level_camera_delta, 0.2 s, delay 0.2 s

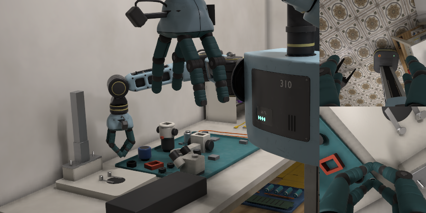R -151 491 1651, -2 100 5, -96 0 -28, 0, tips 19 -4 130, 19 5 130, -19 5 130, -19 -6 130. L 35 137 771, 0 100 0, -47 0 88, 112, tips 19 66 131, 19 -66 131, -19 -66 131, -19 66 131. Base. Camera 567, -1 20 98, 100 5 0

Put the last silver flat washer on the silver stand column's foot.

R472484500504407503500t500524484i500464471m500464472r500536472 L500500500500500500500 B500500500
